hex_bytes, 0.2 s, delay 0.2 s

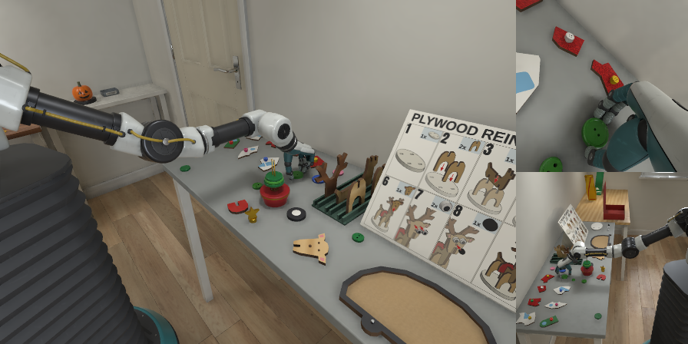R 89 502 862, 1 100 1, 72 -1 70, 40, tips 15 18 124, 24 72 125, 7 73 125, -10 40 63, -22 39 57. Base. Camera 1297, -4 50 87, 100 8 0

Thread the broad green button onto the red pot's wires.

7FA80177E800800800BF98008008008067F2802800800800800800800800800800800800800
